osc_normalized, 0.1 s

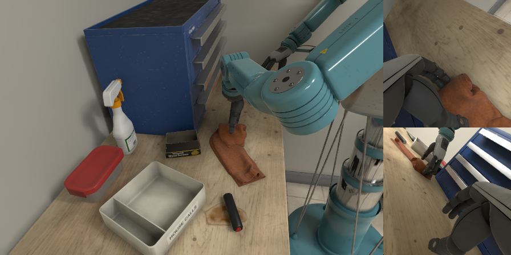R 405 -94 62, 15 36 -92, 36 85 39, 51, tips 15 14 124, 21 79 125, 4 79 125. L 400 237 40, 0 33 -94, -35 89 31, 70, tips 15 -5 124, 21 -89 126, 4 -89 125. Base. Camera 95 837 512, 51 -64 -57, -82 -57 -9

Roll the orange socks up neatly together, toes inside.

[0.000, 0.000, 0.000, 0.000, 0.000, 0.000, -0.05, 0.000, 0.000, 0.000, 0.000, 0.000, 0.000, 0.000, 0.000, 0.000, 0.002, 0.002, -0.004, 0.000, 0.000, 0.000, -0.45, 0.000, 0.000, 0.000, 0.000, 0.000, 0.000, 0.000, 0.000, 0.000, 0.000, 0.000, 0.000]
